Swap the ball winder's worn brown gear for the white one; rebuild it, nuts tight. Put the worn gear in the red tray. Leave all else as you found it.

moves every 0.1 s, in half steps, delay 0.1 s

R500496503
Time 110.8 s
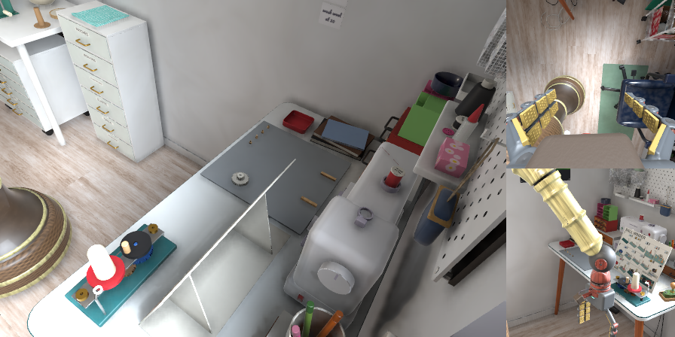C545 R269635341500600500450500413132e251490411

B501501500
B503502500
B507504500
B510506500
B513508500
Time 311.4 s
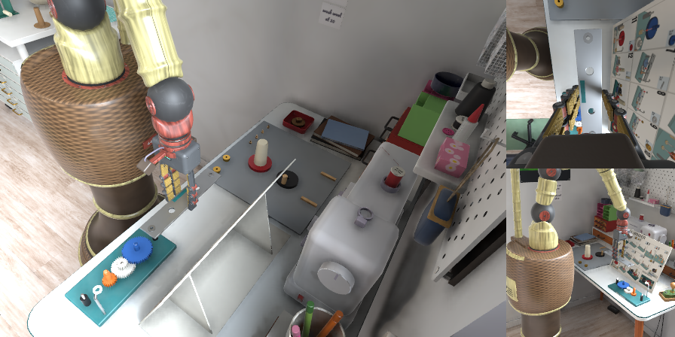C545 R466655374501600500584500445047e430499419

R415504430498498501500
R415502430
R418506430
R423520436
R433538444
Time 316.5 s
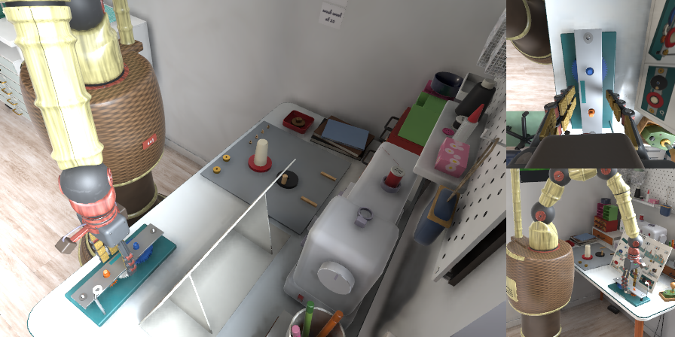C545 R436681349500600500584500446066e421518394

R507440518500496500500
R518434537500490500500
R534452563500484500500
R546480587501478502500
R552498597501474502500
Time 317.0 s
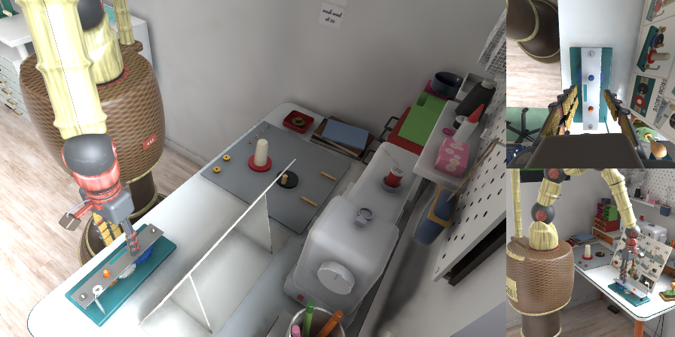C545 R442668359500600499589500454049e423507406

R555500597502472499500
R554500599502472499500
R551502598502474499500
R551502598502474499500
R552502600502474499500
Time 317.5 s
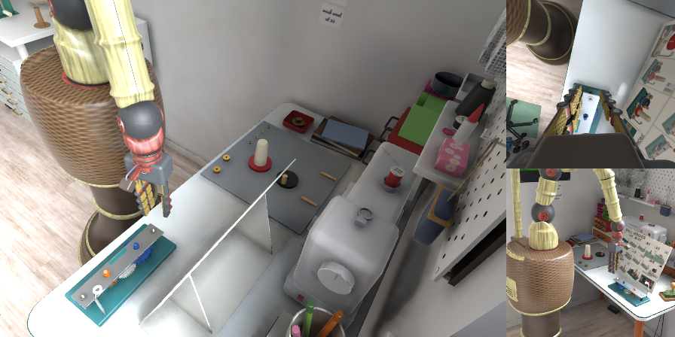C545 R456669384499600499597500477038e433503419

R554502599502474499500
R554502599502474499500
R554502599502472499500
R554502599503472497500
R554500599503474497500
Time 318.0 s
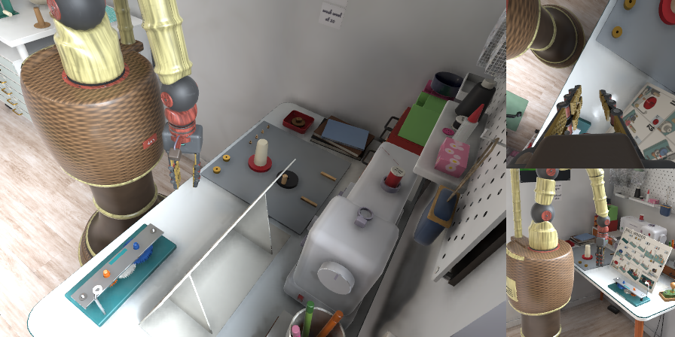C545 R471670411499600498600501503038e444502434

R552502597503474497500
R551508595503474500500
R547518591503476500500
R535542567503482497500
R521560537503490497500
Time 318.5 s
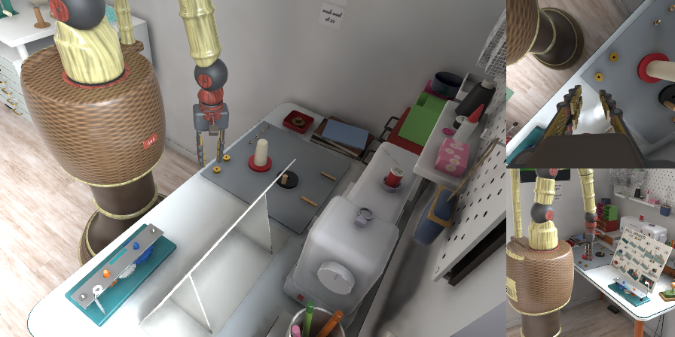C545 R485673436499600498597502526038e456506448

R506554513503496497500
R500534503
R499514498
hold
hold
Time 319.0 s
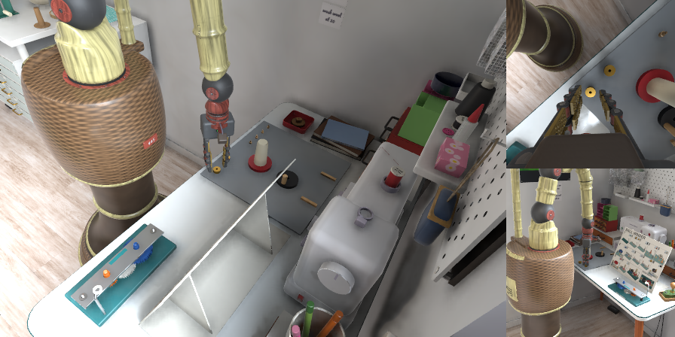C545 R486684438500600500596500529038e462514446

R497498500
hold
hold
R496498498
hold
R496498498
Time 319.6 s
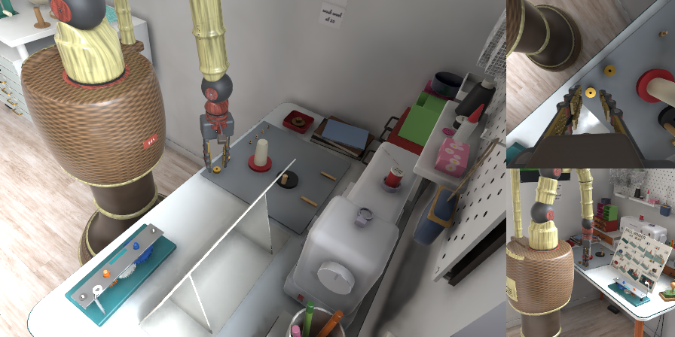C545 R486684438500600500596500528038e462514446

hold
hold
R499508498
R499518498
R499520498
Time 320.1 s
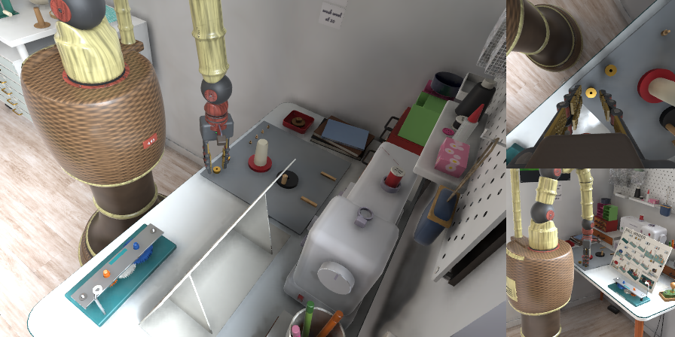C545 R486687438500600500596500528038e463516446

R499516498
hold
R497500500
R497496500500498500479
hold
